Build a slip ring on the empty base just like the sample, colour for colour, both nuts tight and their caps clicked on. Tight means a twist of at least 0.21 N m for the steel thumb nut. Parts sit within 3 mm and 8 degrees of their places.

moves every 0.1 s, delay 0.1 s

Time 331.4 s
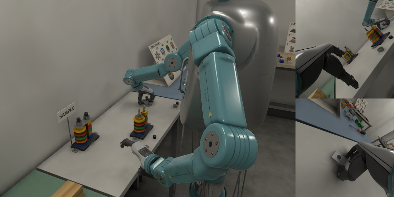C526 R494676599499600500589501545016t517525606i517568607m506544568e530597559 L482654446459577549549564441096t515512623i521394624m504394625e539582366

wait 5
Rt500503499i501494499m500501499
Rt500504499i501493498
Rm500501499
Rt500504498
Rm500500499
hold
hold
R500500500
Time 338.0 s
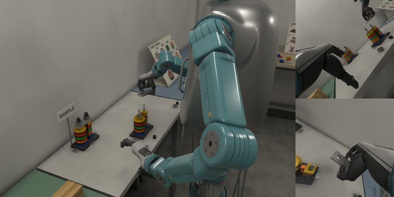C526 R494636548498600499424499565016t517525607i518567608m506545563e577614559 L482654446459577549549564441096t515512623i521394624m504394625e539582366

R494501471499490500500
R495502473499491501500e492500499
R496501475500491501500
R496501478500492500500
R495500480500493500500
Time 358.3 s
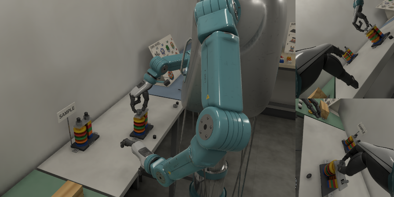C526 R486641516500600500407500464013t515528624i515566625m506544563e564591573 L482654446459577549549564441096t515512623i521394624m504394625e538576373

hold
R500502500
R500502500
R500502501
hold
R500501501
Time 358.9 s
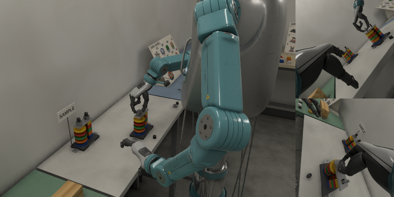C526 R486641516500600500407500464012t515528624i515566625m506544563e564591573 L482654446459577549549564441096t515512623i521394624m504394625e538576373

R500499500
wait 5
Rt500504499i500497499m500500501
Rt500496500i500504500m500500502
Rt498495500i502505500m500500503
R500500501t492497500i507502500m500500503
Rt487502500i513498500
Rt485507500i514493500m500500502
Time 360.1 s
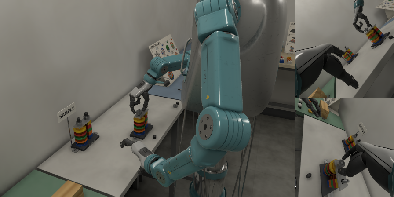C526 R486641516500600500407500464018t510524624i520570625m506544567e564591573 L482654446459577549549564441096t515512623i521394624m504394625e538576373

Rt490509500i510492500
Rt498509500i503492500m500500502
Rt505510499i497491498
Rt508510499i494490498
Rt507505500i494493498
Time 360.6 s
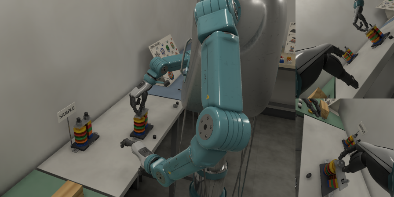C526 R486641516500600500407500464001t501536624i531560625m506544569e564591573 L482654446459577549549564441096t515512623i521394624m504394625e538576373

Rt507503500
R500500500t508503500i494495498m500500501
Rt509503499i494495498
Rt510504498i493495497
Rt511504497i493494497
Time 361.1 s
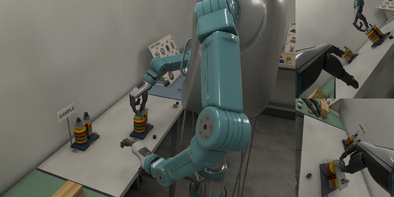C526 R486641516500600500407500464006t505533624i526563626m506544570e564591573 L482654446459577549549564441096t515512623i521394624m504394625e538576373

Rt511506497i493493497
Rt510507498i494492498
Rt508508498
Rt503498500i497502500
Rt502495500i499505500
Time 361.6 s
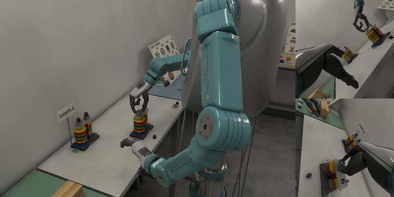C526 R486642516500600500407500464011t516529624i515566626m506544570e564591573 L482654446459577549549564441096t515512623i521394624m504394625e538576374

Rt501495500i499505500
Rt495496500i504503500
Rt488500500i511499500
Rt483505500i516494500
Rt485508500i514492500
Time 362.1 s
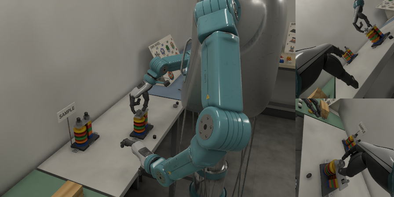C526 R486641516500600500407500464018t508524624i522570626m506544570e564591573 L482654446459577549549564441096t515512623i521394624m504394625e538576373

Rt493509500i506492500
Rt502510500i498491499
Rt508511499i494490498
Rt509507500
Rt507504500
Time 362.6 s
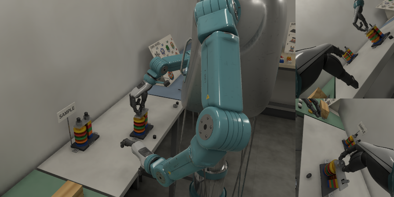C526 R486641516500600500407500464001t501536624i530559626m506544570e564591573 L482654446459577549549564441096t515512623i521394624m504394625e538576373

Rt507503499i495495498
Rt509503499i494496498
Rt510503498i493496497
Rt511504498i493495497
Rt511505498i492494498
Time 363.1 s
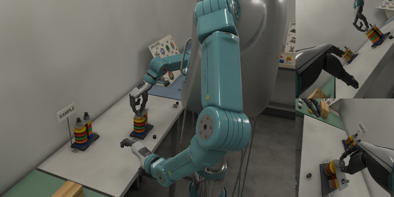C526 R486641516500600500407500464007t506532624i525563626m506544570e564591573 L482654446459577549549564441096t515512623i521394624m504394625e538576373

Rt511507498i493493498
Rt509508498
Rt505499500i497501500
Rt503497500i498503500
Rt502495500i499505500
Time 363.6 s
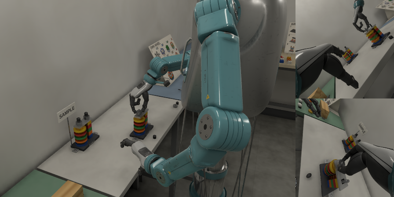C526 R486641516500600500407500464013t516528624i515567626m506544570e564591573 L482654446459577549549564441096t515512623i521394624m504394625e538576373

Rt498496500i502504500
Rt491499500i508501500
Rt484504500i514496500
Rt483508500i515493500
Rt490508499i510492499
